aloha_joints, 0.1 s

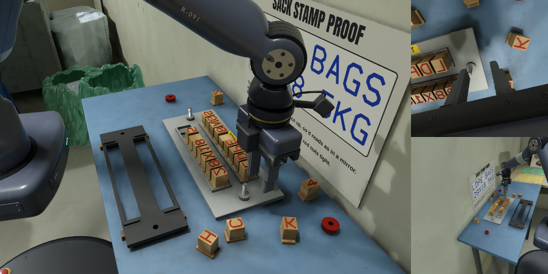R joints 19 48 73 0 59 -33, 554 -169 80, 0 1 -100, 24 -97 -1, 36. Torso joints 480. Camera 387 -552 460, 15 80 -59, 98 -18 -1
[0.332, 0.835, 1.275, 0.006, 1.036, -0.578, 0.33, 0.480]

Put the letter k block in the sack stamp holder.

[0.394, 0.921, 1.128, -0.001, 1.092, -0.305, 0.33, 0.480]
